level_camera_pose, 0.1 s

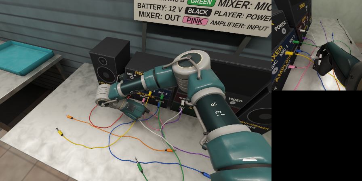R 28 532 350, 28 86 44, 85 -1 -53, 2, tips 18 34 106, 19 58 107, 6 45 63, -10 43 55, -22 42 51. Base. Camera 652, 0 74 67, 100 0 0
R507633338528586544585499447002t500500500i500500500m500500500r500500500l500500500 B500500500

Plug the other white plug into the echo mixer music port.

R500634349522586547590500457000t501510494i501490493l501500501
